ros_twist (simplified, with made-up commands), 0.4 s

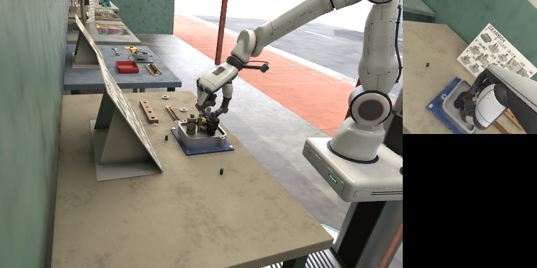R 542 -160 102, 2 -2 -100, 93 36 1, 5, tips 24 47 155, 25 85 157, 9 63 94, -14 59 84, -31 58 76. Base. Camera 783 817 534, -19 -87 -45, -98 16 9

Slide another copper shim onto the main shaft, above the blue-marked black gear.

twist: {linear: {x: 0.001, y: 0.000, z: -0.001}, angular: {x: 0.00, y: 0.00, z: 0.00}}
gripper: {position: 0.008}
thumb: {thumb_x: -0.001, thumb_y: -0.012, thumb_z: 0.002}
index: {index_x: 0.000, index_y: 0.011, index_z: 0.003}
middle: {middle_x: 0.000, middle_y: 0.000, middle_z: 0.000}
ring: {ring_x: 0.000, ring_y: 0.000, ring_z: 0.000}
little: {little_x: 0.000, little_y: 0.000, little_z: 0.000}
cmd_vel: {linear: {x: 0.000, y: 0.000}, angular: {z: 0.000}}
